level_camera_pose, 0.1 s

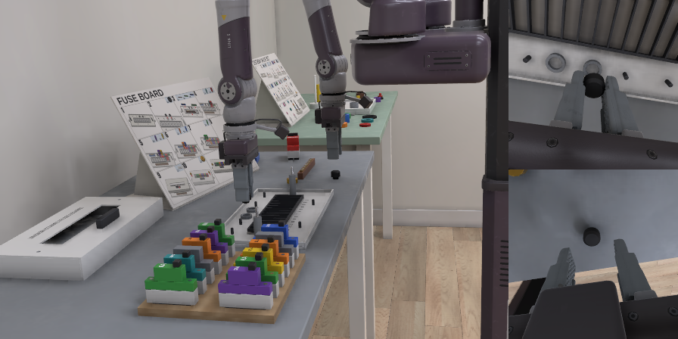R 188 356 1687, 0 100 0, 25 0 97, 46. L -43 366 1365, 0 100 0, -25 0 -97, 23. Base. Camera 427, -1 22 97, 100 6 0
R547589672500600500525500597046 L489592591500600500475500403023 B500500500

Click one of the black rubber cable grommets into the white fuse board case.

L489593591500600500475500403000
